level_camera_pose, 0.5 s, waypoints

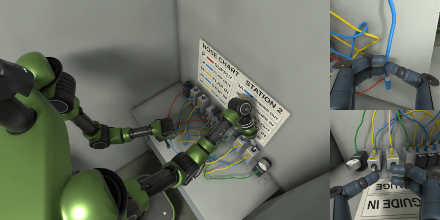R 292 987 420, 7 100 5, -55 0 84, 18, tips 0 -18 130, 12 16 131, -12 17 131. L -88 1189 533, 26 93 26, -91 33 -25, 0, tips 0 8 129, 12 -6 131, -12 -6 131. Base. Camera 1277, -8 85 52, 100 10 0
R573747355507600505445500584018t500500500i500500500m500500500 L478797383526593526409533475000t500500500i500500500m500500500 B500500500

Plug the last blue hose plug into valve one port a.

R573747355507600505445500584017 L496784388535593514410529532000t500492496i500506497m500506496
